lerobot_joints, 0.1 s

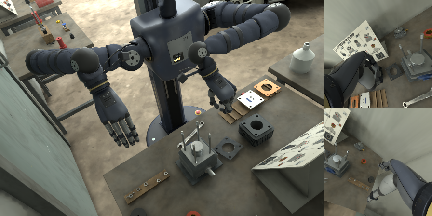R joints 25 112 4 117 106 -73 28, 411 -396 335, 0 0 -100, 100 0 0, 96, tips 15 -12 123, 21 106 124, 4 106 125, -13 107 122, -28 104 102. L joints 108 5 -89 104 72 -100 108, 461 -72 216, 0 0 -100, -98 -19 0, 0, tips 18 -34 105, 19 -55 106, 6 -44 65, -10 -42 57, -22 -41 52. Torso joints 575. Base. Camera 894 -457 894, -63 25 -74, 52 84 -16
{"right_j1.pos": 24.9, "right_j2.pos": 111.8, "right_j3.pos": 3.7, "right_j4.pos": 116.9, "right_j5.pos": 105.6, "right_j6.pos": -72.6, "right_j7.pos": 27.6, "right_grip.pos": 100, "right_thumb_x.pos": 15.0, "right_thumb_y.pos": -11.9, "right_thumb_z.pos": 123.1, "right_index_x.pos": 21.1, "right_index_y.pos": 105.6, "right_index_z.pos": 124.2, "right_middle_x.pos": 3.9, "right_middle_y.pos": 106.2, "right_middle_z.pos": 125.3, "right_ring_x.pos": -12.5, "right_ring_y.pos": 106.7, "right_ring_z.pos": 121.6, "right_little_x.pos": -28.2, "right_little_y.pos": 104.3, "right_little_z.pos": 102.2, "left_j1.pos": 107.7, "left_j2.pos": 4.8, "left_j3.pos": -89.3, "left_j4.pos": 104.1, "left_j5.pos": 72.5, "left_j6.pos": -100.1, "left_j7.pos": 107.8, "left_grip.pos": 0, "left_thumb_x.pos": 17.9, "left_thumb_y.pos": -34.4, "left_thumb_z.pos": 105.4, "left_index_x.pos": 19.0, "left_index_y.pos": -55.0, "left_index_z.pos": 106.3, "left_middle_x.pos": 6.2, "left_middle_y.pos": -44.3, "left_middle_z.pos": 64.7, "left_ring_x.pos": -10.2, "left_ring_y.pos": -42.5, "left_ring_z.pos": 57.1, "left_little_x.pos": -21.5, "left_little_y.pos": -41.4, "left_little_z.pos": 52.1, "t1.pos": 575.3, "forward.pos": 0.0, "left.pos": 0.0, "turn_left.pos": 0.0}

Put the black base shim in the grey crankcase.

{"right_j1.pos": 24.2, "right_j2.pos": 112.0, "right_j3.pos": 4.0, "right_j4.pos": 116.8, "right_j5.pos": 105.5, "right_j6.pos": -72.3, "right_j7.pos": 27.7, "right_grip.pos": 100, "right_thumb_x.pos": 14.9, "right_thumb_y.pos": -11.9, "right_thumb_z.pos": 123.1, "right_index_x.pos": 21.1, "right_index_y.pos": 105.6, "right_index_z.pos": 124.3, "right_middle_x.pos": 3.9, "right_middle_y.pos": 106.2, "right_middle_z.pos": 125.3, "right_ring_x.pos": -12.6, "right_ring_y.pos": 106.7, "right_ring_z.pos": 121.6, "right_little_x.pos": -28.2, "right_little_y.pos": 104.3, "right_little_z.pos": 102.2, "left_j1.pos": 106.4, "left_j2.pos": 5.1, "left_j3.pos": -90.4, "left_j4.pos": 104.7, "left_j5.pos": 71.1, "left_j6.pos": -99.4, "left_j7.pos": 108.3, "left_grip.pos": 0, "left_thumb_x.pos": 17.9, "left_thumb_y.pos": -37.8, "left_thumb_z.pos": 106.5, "left_index_x.pos": 19.0, "left_index_y.pos": -52.1, "left_index_z.pos": 107.7, "left_middle_x.pos": 6.2, "left_middle_y.pos": -43.3, "left_middle_z.pos": 74.7, "left_ring_x.pos": -10.2, "left_ring_y.pos": -40.5, "left_ring_z.pos": 66.1, "left_little_x.pos": -21.5, "left_little_y.pos": -39.4, "left_little_z.pos": 60.1, "t1.pos": 575.1, "forward.pos": 0.0, "left.pos": 0.0, "turn_left.pos": 0.0}
